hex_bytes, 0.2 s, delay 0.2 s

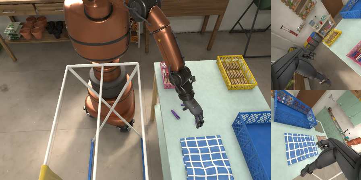R 249 777 452, 1 100 -1, 61 -2 -79, 81, tips 13 -10 103, 18 89 104, 3 90 105, -11 90 102. L 191 565 1088, 0 100 0, -100 0 -5, 81, tips 13 10 103, 18 -89 104, 3 -89 105, -11 -90 102. Camera 1814, -1 79 61, 100 1 0

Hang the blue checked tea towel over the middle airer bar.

7FF82381F7FB803819000800800800800800800800800800800800800800800800800800800000800800800800800800800800800800800800
